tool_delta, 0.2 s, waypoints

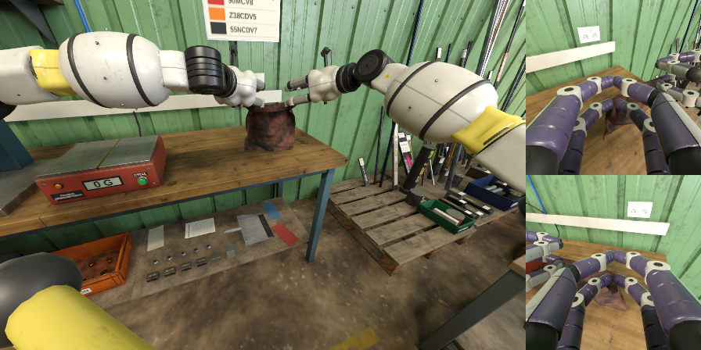R 122 130 857, -59 31 75, 79 1 61, 0, tips 29 -8 235, 29 11 236, -29 11 236, -29 -14 236. L -50 129 808, 26 31 92, 96 0 -27, 0, tips 29 9 235, 29 -9 235, -29 -10 235, -29 15 235. Camera 1260, 0 53 85, 100 0 0

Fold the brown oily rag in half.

R536513521486509503500t500526486i500461478m500460478r500540478 L535478523507508498500t500474486i500539478m500538479r500460479
